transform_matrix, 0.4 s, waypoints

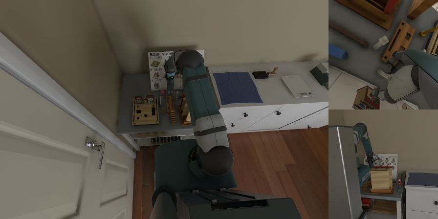R 663 71 832, 59 -13 -80, -78 17 -60, 26, tips 15 33 124, 23 73 100, 5 75 105. Base. Head -3 61. Camera 5 169 1651, 48 -3 -88, -6 -100 0
matrix: -0.219 -0.780 0.586 0.663 -0.976 0.175 -0.132 0.071 0.001 -0.601 -0.799 0.832; gripper: 0.026; thumb: 0.015 0.033 0.124; index: 0.023 0.073 0.100; middle: 0.005 0.075 0.105
base: 0.000 0.000 0.000
head: -0.059 1.072

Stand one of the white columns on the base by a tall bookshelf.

matrix: -0.226 -0.779 0.585 0.663 -0.974 0.180 -0.136 0.071 0.001 -0.601 -0.800 0.832; gripper: 0.011; thumb: 0.017 0.050 0.119; index: 0.023 0.074 0.100
head: -0.058 1.072
